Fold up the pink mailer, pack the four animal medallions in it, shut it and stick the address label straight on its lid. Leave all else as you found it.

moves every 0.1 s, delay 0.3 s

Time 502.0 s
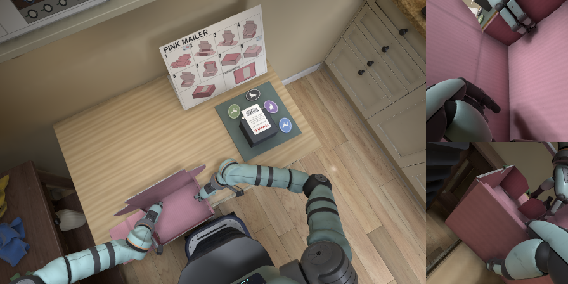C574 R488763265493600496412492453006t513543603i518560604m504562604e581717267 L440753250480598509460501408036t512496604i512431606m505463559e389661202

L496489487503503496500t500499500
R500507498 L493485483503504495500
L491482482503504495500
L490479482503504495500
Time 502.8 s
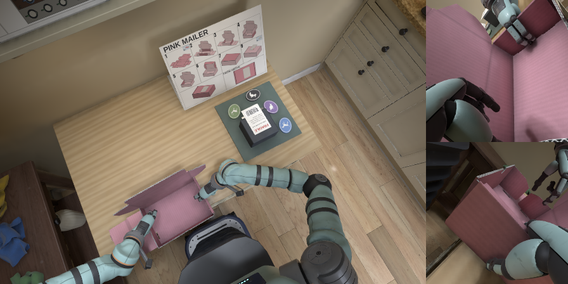C574 R488763265493600496412492453006t513543603i518560604m504562604e581717267 L437745241489598516455510411033t513492605i513430605m505463562e382656185

L480500473507507491500
L484501479505505494500
L489501486502503497500
L494502491502503497500
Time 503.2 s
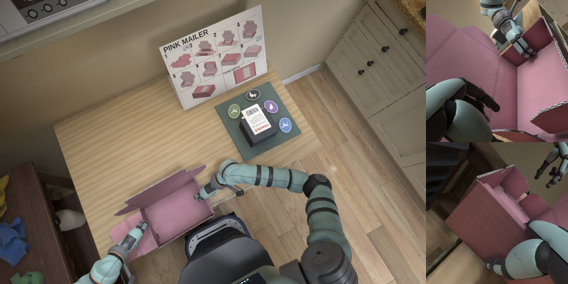C574 R488763265493600496412492453006t513543603i518560604m504562604e581717267 L431740232503597525448523417032t513492605i513430605m505463562e380655161

L493501491502503497500
L490500490502502498500e510519469
L491499490502502498500e510518473
L488503485504503495500e514523469
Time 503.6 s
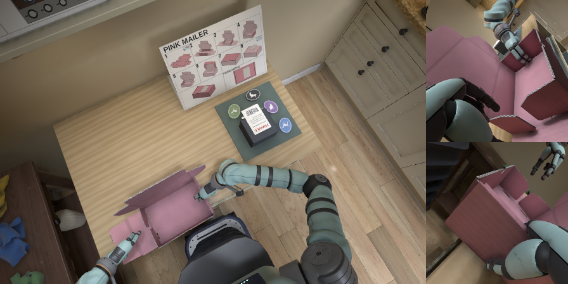C574 R488763265493600496412492453006t513543603i518560604m504562604e581717267 L426741225511595529445531422032t513492605i513430605m505463562e382662143

L483508477506505493500e519527464
L480512473507506492500
L481520473507505492500
L481524476506504493500
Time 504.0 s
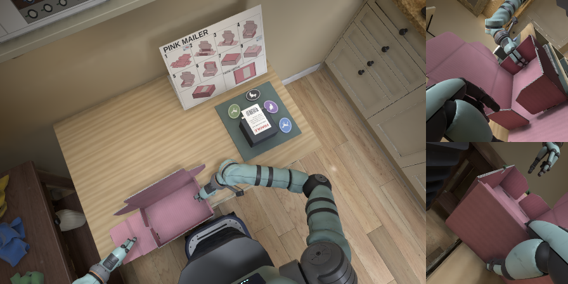C574 R488763265493600496412492453006t513543603i518560604m504562604e581717268 L421742219517593532443536426032t513492605i513430605m505463562e387671130

L481525478506504493500
L482523480505504493500
L483522480505504494500
L484522482505504495500
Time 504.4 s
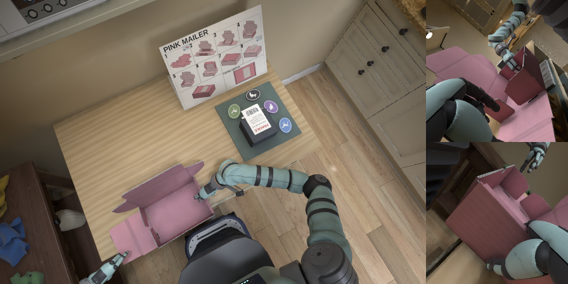C574 R488763265493600496412492453006t513543603i518560604m504562604e581717267 L413749208530587539442549435032t513492605i513430605m505463562e394682119

L484522484504504495500
L485522487503504495500
L489522490503503496500
L493521494503502497500
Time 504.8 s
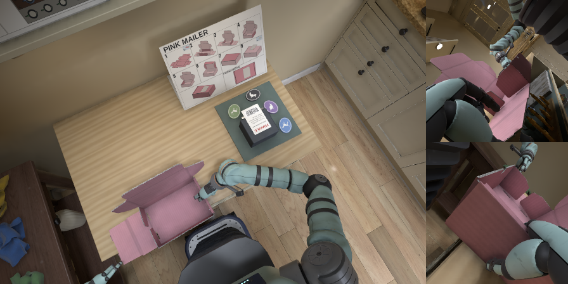C574 R488763265493600496412492453006t513543603i518560604m504562604e581717267 L405759199541580544444560443032t513492605i513430605m505463562e398692119

L495519498502502498500
L497513501
hold
L500500501500500500500
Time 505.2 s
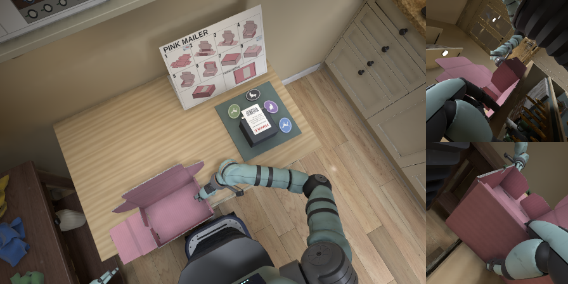C574 R488763265493600496412492453006t513543603i518560604m504562604e581717267 L400769193548575546446567449032t513492605i513430605m505463562e399701125

hold
hold
hold
hold
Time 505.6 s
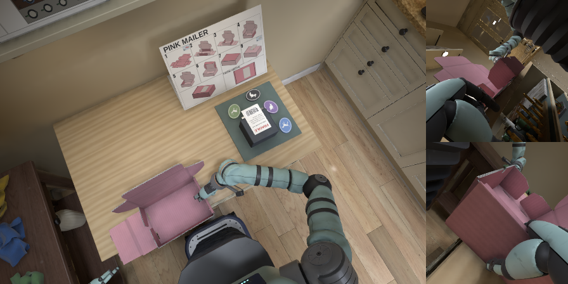C574 R488763265493600496412492453006t513543603i518560604m504562604e581717267 L399772193549574546446568450032t513492605i513430605m505463562e399705129

hold
Lt500503500i501496500m500500505
Lt500509500i502489501m499496521
Lt500515500i504484500m498476538
Lt500516499i504486499m498456536
Li503492498m498456521
Lm501470506
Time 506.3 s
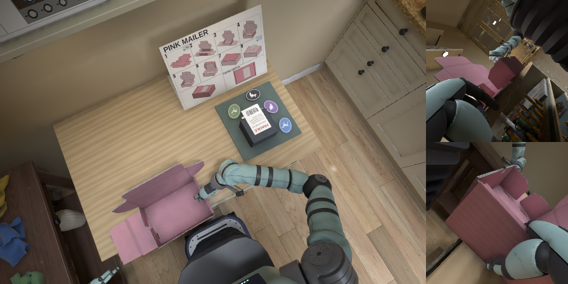C574 R488763265493600496412492453006t513543603i518560604m504562604e581717267 L399772194549574546446568450037t513494605i514425606m505464570e399705129

Lm501484500
hold
hold
hold
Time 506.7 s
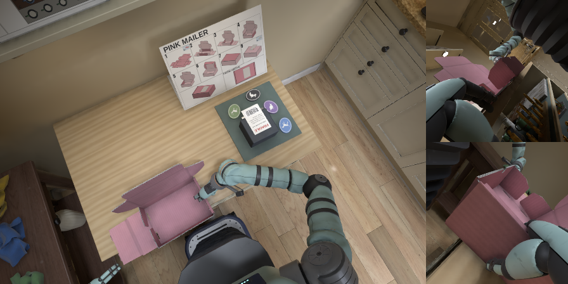C574 R488763265493600496412492453006t513543603i518560604m504562604e581717267 L399772194549574546446568450080t513509603i517413605m503418606e399705129

hold
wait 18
L501504502t500491501i500504500m500505500
L501509504499500501500i500509500m500511500
L501512505t500492501m500512500
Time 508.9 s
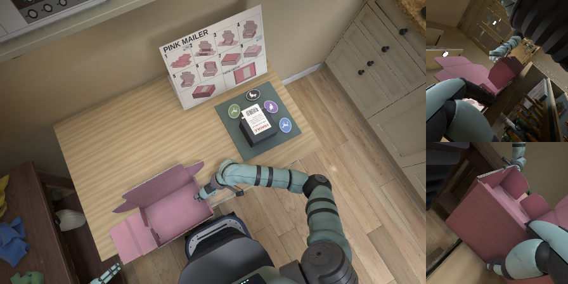C574 R488763265493600496412492453006t513543603i518560604m504562604e581717267 L399772194549574546446568450080t513510603i517414605m504411605e399705129

L502514505498500502500t500494500m500505500
L503515505498500502500m500503500
L505515507498501502500t500494500i500501500m500502500
L510513509498501503500t500485500i500508500m500507499
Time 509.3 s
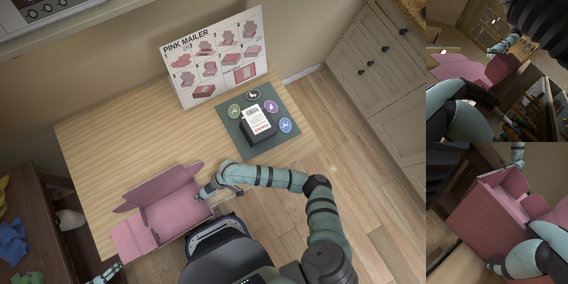C574 R488763265493600496412492453006t513543603i518560604m504562604e581717267 L400777195549575545445567449066t513501604i517424606m504422605e399707131

L513510511498501503500t500501500i501500500m500501500
L516504511t500504500i500498500
L516498511i500496500
L511489508
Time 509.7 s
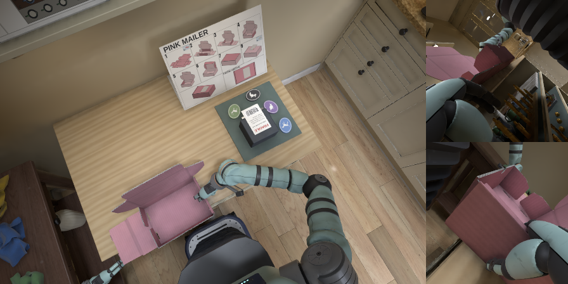C574 R488763265493600496412492453006t513543603i518560604m504562604e581717267 L403784198547578543442563448052t513491605i517427606m504426605e401711135

L506479505t500501500
L504474502
L503472502
L503473503500501500500
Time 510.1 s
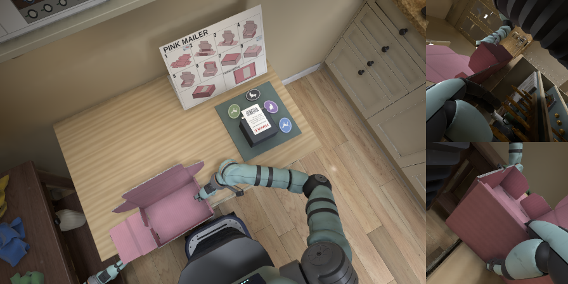C574 R488763265493600496412492453006t513543603i518560604m504562604e581717267 L408782202546578542442562448061t513498605i518424606m504424605e401711133

L503475505500502500500
L504476507499503500500e495489496
Rt502513495i500494499m500497500 L504476509499504500500m499499500
L504478511499505501500
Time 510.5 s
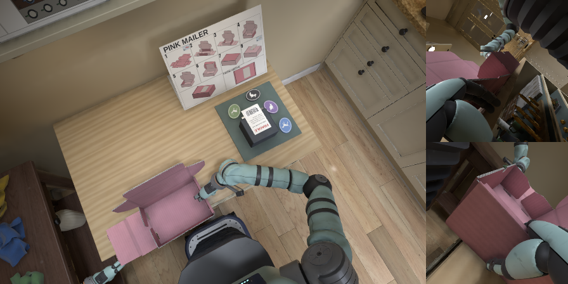C574 R488763265493600496412492453006t513543603i518560604m504562604e581717267 L410770203546579541441561448061t513498605i518424606m504424605e399704127

L503479512500505501500
L503481512500504501500
L503483512499504501500
L504485512499503501500m500498500
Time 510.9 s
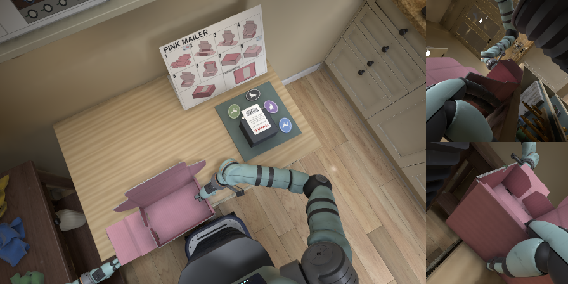C574 R488763265493600496412491453005t513543603i518560604m504561605e581717267 L412761207547580537437560451061t513498605i518424606m503424605e396699127

L504487511499502501500
L504488509499502501500
L504489507499502501500m500499499
L503494504
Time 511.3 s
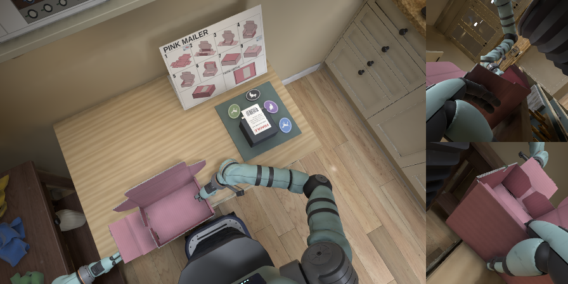C574 R488763265493600496412491453005t513543603i518560605m504561605e581717267 L413754212547582533433558453061t513498605i518424606m503424606e393695130

hold
hold
hold
L500498500
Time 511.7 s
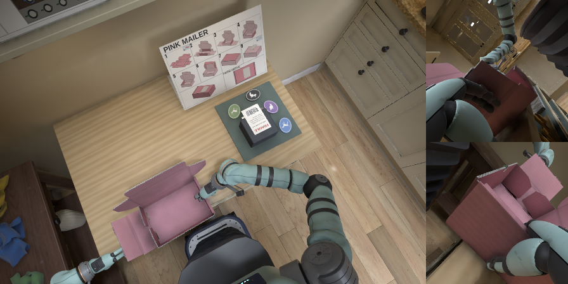C574 R488763265493600496412492453005t513544603i518560605m504561605e581717267 L415751215547583531431556454062t513498605i518424606m503423605e391693131

hold
L501497501500501501500
L501495503m500500501
L502494504499501501500m501500501
L502494504
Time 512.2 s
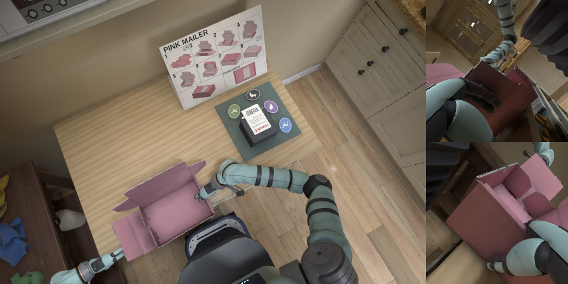C574 R488763265493600496412492453005t513544603i518561605m504561605e581717267 L415751215547583531431556454062t513498605i518424606m503423605e391693131

L502495503499501501500
L502495503
L502494504499501501500
L502493504
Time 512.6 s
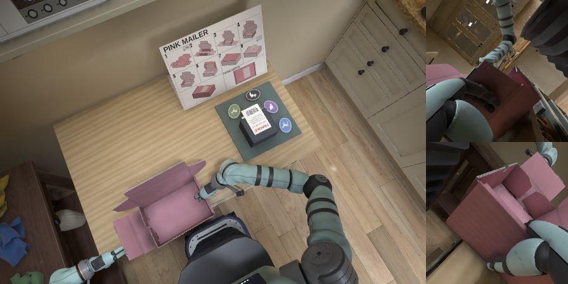C574 R488763265493600496412492453005t513544603i518561605m504561605e581717267 L415749216546583530430555455061t513498605i518424606m504424606e390692132

L502494504500501501500m499499499
L502495504
L502495504499500501500
L502495504499501501500
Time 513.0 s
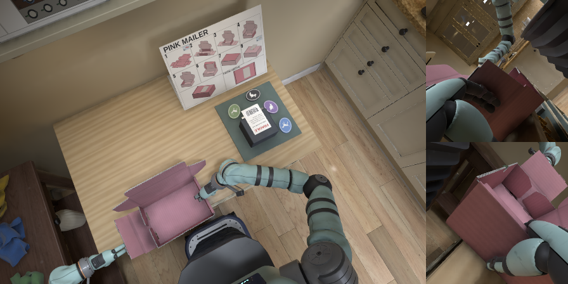C574 R488763265493600496412492453005t513544603i518561605m504561605e581717267 L416747218545584528428554455061t513498605i518424606m504424606e390691133

L503495504
L503496504500501501500
L503496504
L503496504499500501500m499498500
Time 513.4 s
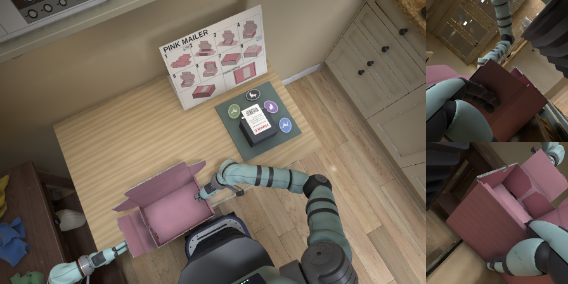C574 R488763265493600496412492453005t513544603i518561605m504561605e581717267 L417745219545585527427552456061t513498605i518424606m503424605e389690135

L503496504499501501500
L503496504
L504496504
L504496504500501501500m500498501
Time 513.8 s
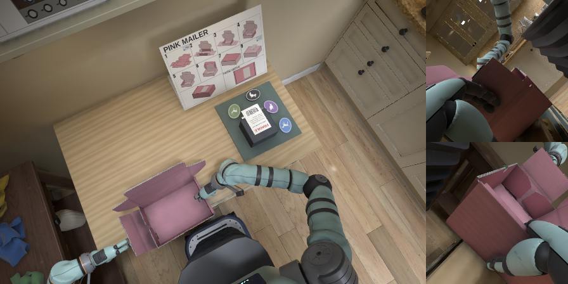C574 R488763265493600496412492453005t513544603i518561605m504561605e581717267 L418744221543586526426551456061t513498605i518424606m503424605e388690136

L503496504
L503497504m501498500
L504497504499500501500
L504497504
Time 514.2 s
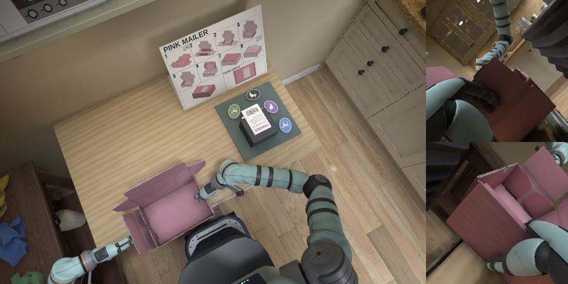C574 R488763265493600496412492453005t513544603i518561605m504561605e581717267 L420743222543587525425550457062t513498605i518424606m503423605e388689137

L504497504
L504497504499501500500
L504497504499501501500
L504497505
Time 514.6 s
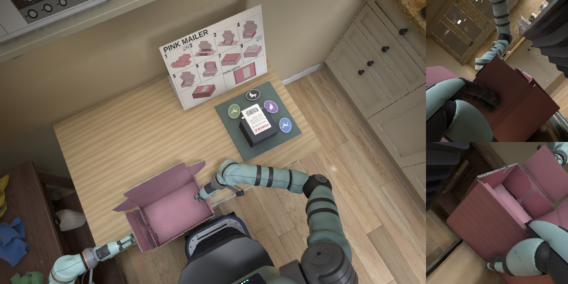C574 R488763265493600496412492453005t513544603i518561605m504561605e581717267 L421742224542587524424549457062t513498605i518424606m504423605e387689138

L504497505
L504497504500500501500m499499500
L505497504
L505497504499500501500m499500500
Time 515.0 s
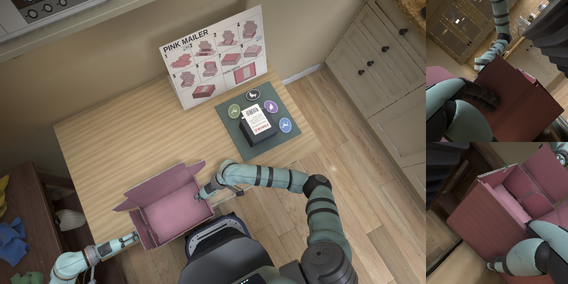C574 R488763265493600496412492453005t513544603i518561605m504561605e581717267 L423741226542588523423548457062t513498605i518424606m504423605e387689140

L505497504
L505497505499499501500
L505498505
L505497504500500501500
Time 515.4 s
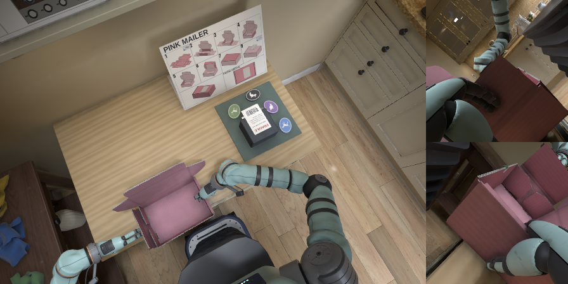C574 R488763265493600496412492453005t513544603i518561605m504561605e581717267 L425740228540589522423546457062t513498605i518424606m503423605e386689142

L505497504500500502500
L505498504499500502500m500499500
L505498504
L505497504499500501500
